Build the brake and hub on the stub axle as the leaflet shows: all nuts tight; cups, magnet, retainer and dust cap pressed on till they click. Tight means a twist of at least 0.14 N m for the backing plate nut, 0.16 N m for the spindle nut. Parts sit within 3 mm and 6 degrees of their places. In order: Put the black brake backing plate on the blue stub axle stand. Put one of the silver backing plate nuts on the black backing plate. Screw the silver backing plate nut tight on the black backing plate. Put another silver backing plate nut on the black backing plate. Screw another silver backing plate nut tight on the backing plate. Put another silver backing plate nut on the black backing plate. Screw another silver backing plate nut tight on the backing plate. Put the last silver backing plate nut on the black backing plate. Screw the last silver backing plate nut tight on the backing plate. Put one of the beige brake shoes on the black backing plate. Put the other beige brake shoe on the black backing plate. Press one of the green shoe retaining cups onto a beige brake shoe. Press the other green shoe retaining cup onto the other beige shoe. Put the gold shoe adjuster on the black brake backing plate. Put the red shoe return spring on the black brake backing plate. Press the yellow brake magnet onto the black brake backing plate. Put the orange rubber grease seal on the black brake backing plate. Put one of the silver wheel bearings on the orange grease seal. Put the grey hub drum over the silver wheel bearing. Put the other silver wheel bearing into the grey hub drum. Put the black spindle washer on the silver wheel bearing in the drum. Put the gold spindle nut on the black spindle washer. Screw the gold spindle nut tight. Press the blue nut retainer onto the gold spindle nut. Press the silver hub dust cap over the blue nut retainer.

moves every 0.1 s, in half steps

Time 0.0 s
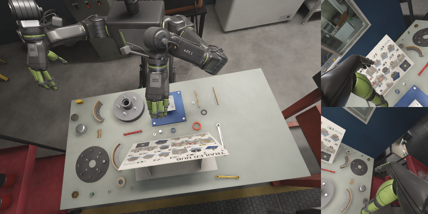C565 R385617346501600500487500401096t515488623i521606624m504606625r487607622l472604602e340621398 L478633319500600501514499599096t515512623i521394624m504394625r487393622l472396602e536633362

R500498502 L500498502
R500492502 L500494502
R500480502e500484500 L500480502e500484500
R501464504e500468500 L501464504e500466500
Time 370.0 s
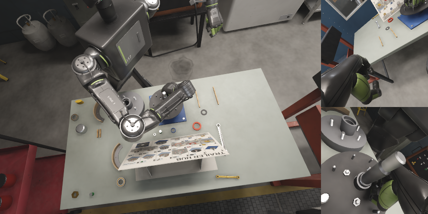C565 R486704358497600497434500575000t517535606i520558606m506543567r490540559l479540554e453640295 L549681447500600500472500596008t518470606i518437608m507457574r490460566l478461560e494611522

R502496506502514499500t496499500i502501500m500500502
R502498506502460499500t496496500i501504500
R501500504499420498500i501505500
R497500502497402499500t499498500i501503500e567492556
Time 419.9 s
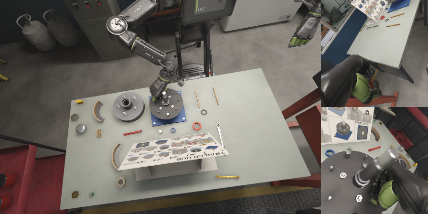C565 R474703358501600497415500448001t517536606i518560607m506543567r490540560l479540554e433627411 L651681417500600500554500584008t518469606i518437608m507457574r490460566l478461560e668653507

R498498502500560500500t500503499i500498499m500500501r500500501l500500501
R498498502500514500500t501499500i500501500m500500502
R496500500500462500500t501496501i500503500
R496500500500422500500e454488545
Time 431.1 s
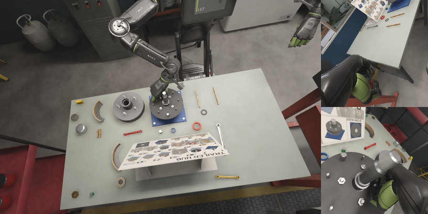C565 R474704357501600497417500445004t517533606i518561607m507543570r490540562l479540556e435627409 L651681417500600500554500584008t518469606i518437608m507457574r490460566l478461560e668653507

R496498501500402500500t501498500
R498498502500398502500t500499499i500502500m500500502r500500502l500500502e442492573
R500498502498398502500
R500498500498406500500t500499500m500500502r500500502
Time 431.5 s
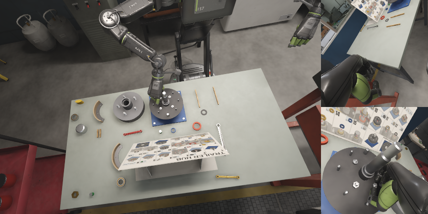C565 R474704357502600500475500403007t518531606i518563607m507543572r490540564l478540558e423626423 L651681417500600500554500584008t518469606i518437608m507457574r490460566l478461560e668653508

R500498502498440500500m500500502l500500501
Rr500500501
R500498500r500500501
Rl501499501
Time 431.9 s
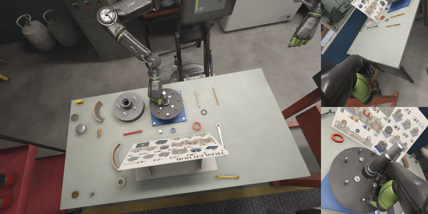C565 R474704357502600499493500400007t518531606i518563607m507543573r490540565l478540559e420626428 L651681417500600500554500584008t518469606i518437608m507457574r490460566l478461560e668653508

Rt499504500i500496500m499500501r500500501
R500498502500498500500t500506498i501494498m499500500r500500499
R500498502500504500500t500503500i500497500m500501501r500500501
R498498502500540498500t501506497i501494497m500501499r500500499l500500499e515496474 Le502500500
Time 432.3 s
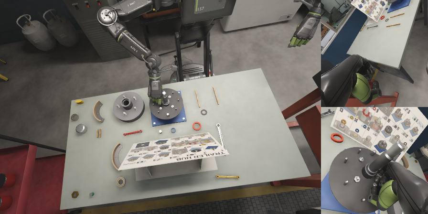C565 R474704357503600500488500401002t518534606i518559607m506543574r490540566l479539559e420626428 L651681417500600500554500584008t518469606i518437608m507457574r490460566l478461560e668653507

R498500502500580498500t502513493i502489494m500500497r500500497l500500497
R500498502500598498500t502513493l501500497
R500498500502602500500t501514493i502488493m500500497r500500497e556506422
R500498500502604500500t500511494i502489494m500500497r500500497l501501497
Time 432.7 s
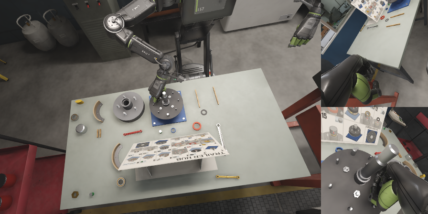C565 R474704358502600498426500433001t518535606i518559607m506543570r490540562l480539556e429627416 L651681417500600500554500584008t518469606i518437608m507457574r490460566l478461560e669653507

R500498500500598500500t500508496i501492496r500500498l500500498e563506433
R500500502500560500500t501503499i501497499m500500501r500500501l500500501
R498500500500512500500t501499500i500501500
R498500500500460500500t501496501i500503500m500500502
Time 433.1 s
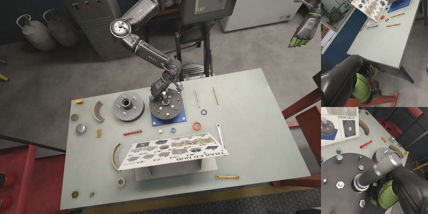C565 R474704357501600497410500457002t518534606i518559607m506543570r491540562l479539556e437628407 L651681417500600500554500584008t518469606i518437608m507457574r490460566l478461560e669653507

R496500500500422500500
R496500501500404502500t500498500e442492563
R498498502500398502500i500502500m500500502r500500502l500500501 Le499508496
R500498502500398500500t500499499l500500502
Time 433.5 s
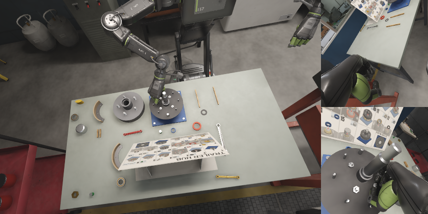C565 R474704357502600499459500409006t518532606i518563607m506543572r491540564l479539557e426626419 L651681417500600500554500584008t518469606i518437608m507457574r490460566l478461560e668653507

R500498502498406500500t499500500i500499500m500500503r499501503l500500503e460494565 Le500502498
R498496502496440500500t500506498i500495498m500500501r499501501l500500501
R498498502498482500500t501514494i502487494m500500498r500501498l500501498
R500500502500536498500t500502501i500498501m500500501r500500501l500500501
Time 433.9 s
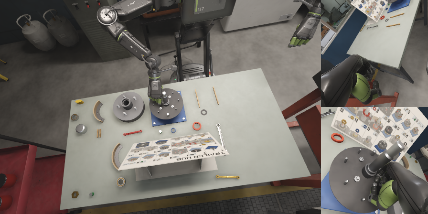C565 R474704357502600499489500401001t518534605i519559606m506543572r490541564l479540558e420625428 L651681417500600500554500584008t518469606i518437608m507457574r490460566l478461560e668654507

R500500500502580498500t500502499i500499500m500501500r500499500l501500500
R500500500502600498500m500500499r500500499l500500499e547504427
R500500500500604500500t501504498i501496498m500500497
R500500502500606500500m500500497r500500497l500500498e562506425
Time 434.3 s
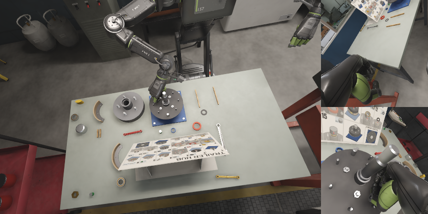C565 R474704358502600497426500433001t517534605i519559607m506543571r490540563l478540557e429627415 L651681417500600500554500584008t518469606i518437608m507457574r490460566l478461560e668653507

R500500502500598500500i500497499
R500500502502560500500t500501500i500499500m500500501r500500501l501500500
R498500502502514500500t500499500i500501500m500500502l500500501
R498500502500462500500t500496501i500503500
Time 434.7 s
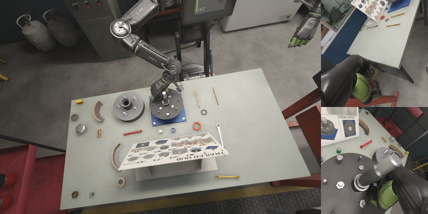C565 R474704357501600497409500458002t517534605i519560607m506543571r490540564l479539557e437628408 L651681417500600500554500584008t518469606i518437608m507457574r490460566l478461560e668654507

R496500501500422502500e454488545
R496498501500402502500t500498500
R498498500498398500500t500499500i499501500m500500501r500500501l500500501
R500498500498400500500i499501500m500500502r500500502e448492574 Le500502500
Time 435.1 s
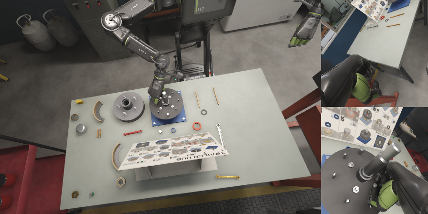C565 R474704357502600499458500409006t518531605i518562607m506544572r490540564l478539558e426627419 L651681417500600500554500584008t518469606i518437608m507457574r490460566l478461560e668654507

R500498502498406500500t500503501i500497501m500500502l501500502
R500498502498438500500t501505498i501495498m500500501r500500501l501500501
R498498502498482500500t502515493i503487493m500500498r500500498l501500498
R500498500500536498500t503522487i504481487m500500497r500500497
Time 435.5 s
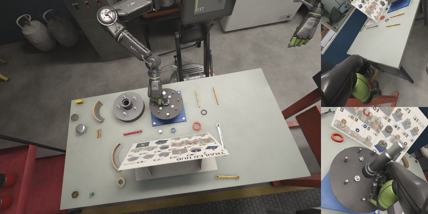C565 R474704357502600500489500401001t518535605i519559606m506544572r490540565l479539558e420626428 L651681417500600500554500584008t518469606i518437608m507457574r490460566l478461560e668654507

R500496500500580498500t502517491i503485491m500500497r500500497e533502446
R500498500500600498500t501513494i501488494m500500497r500500497l501500498
R500498500500604500500t501512494i502489494m500500497r500500497l501500498e558506421
R498498500500604500500t501510494i502490494m500500497r500500497l500500498
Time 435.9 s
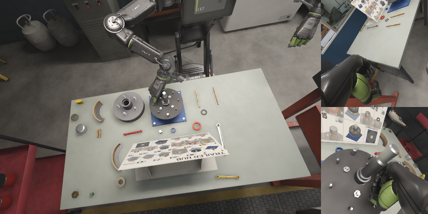C565 R474704358502600497426500433001t518535606i518559607m506544568r490540561l479539555e429627415 L651681417500600500554500584008t518469606i518437608m507457574r490460566l478461560e668654507

R498500500500598500500t500507496i501493496e561506435
R498500502500560500500t500502499i500498499m500500501r500500501l500500501
R498498502502514500500t501499500i500501500m500500502
R498498500502462500500t501497500i500503500
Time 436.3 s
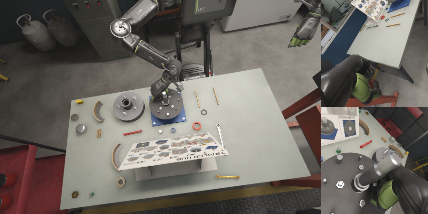C565 R474704357501600497410500457002t518534606i518560607m507543569r491540561l479539556e437628407 L651681417500600500554500584008t518469606i518437608m507457574r490460566l478461560e668654507

R496498500500422500500i500503500
R496500501498404500500
R498500502498398500500t500499500i500502500m500500502r500500502l500500501e441492571
R500498502498398502500t500499500l500500502
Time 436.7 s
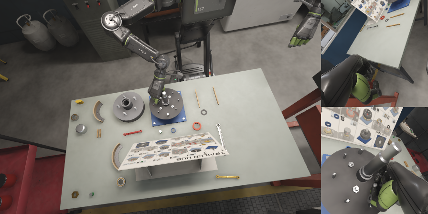C565 R474704357502600499459500409006t518532606i518563607m506543570r491540563l479539556e426627419 L651681417500600500554500584008t518469606i518437608m507457574r490460566l478461560e668654507

R500498500498406502500i499501500m500500502
R500498502498442500500r500500501
Rm500500502r500500502l500500501
Rt500499501m500500502l500500502
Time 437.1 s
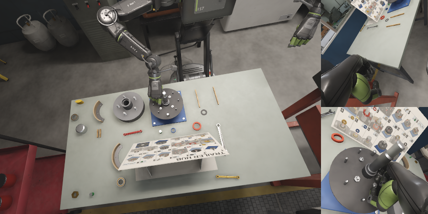C565 R474704357502600499493500400007t518531606i518564607m507543572r491540565l479539558e420626428 L651681417500600500554500584008t518469606i518437608m507457574r490460566l478461560e668653507

Rm500500502
Rt499504501i500496501m500500502r500500501
R498500502500498500500t500507497i501494498m499500500r499500500l500500499
R498500502500502500500t500503500i501496500m500500501r500500501l501500500
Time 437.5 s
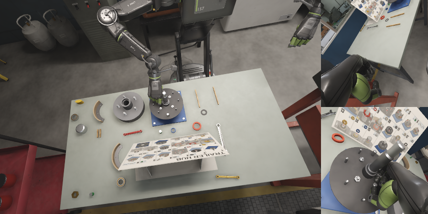C565 R474704357503600499493500400002t518534606i518559607m506543574r490540566l478539559e420626428 L651681417500600500554500584008t518469606i518437608m507457574r490460566l478461560e668653507

R498498502502540498500t501506497i501494497m500500499r500501499l500500499
R500498500502580498500t501512494i502490494m500500497r500500497l500500497e533498444 Le502500500
R500500500500600500500t501513492i502488492l501500497
R500498500500604500500t501513493i502488493m500500497r500500497
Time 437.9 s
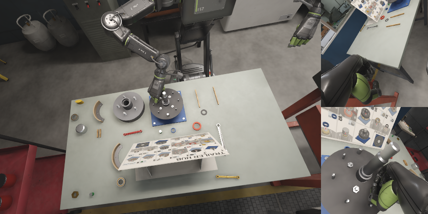C565 R474704358502600498440500420001t518535606i518559607m506543571r490540563l479539556e426626419 L651681417500600500554500584008t518469606i518437608m507457574r490460566l478461560e668653507

R500500500500604500500t501511495i502490495m500500497r500500497l501501498e564506423
R500498500500596500500t501508496i502493496r500500498l500500498
R500498500500560500500t500503499i500497499m500500501r500500501l500499500
R498500500502514500500t500499500i499501500l500499501
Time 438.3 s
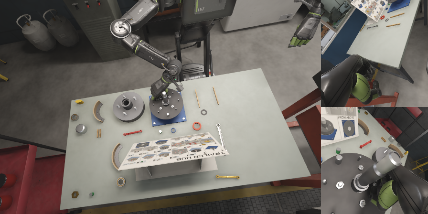C565 R474704358501600497407500462001t517535606i518559607m506543569r490540562l479539555e437628407 L651681417500600500554500584008t518469606i518437608m507457574r490460566l478461560e668653507

R498500500500462500500t500496501i499503500
R496500500500422500500t501496501e452488546
R496498501500402502500t501498500
R498498502500398502500i500501500m500500502r500500501l500500501
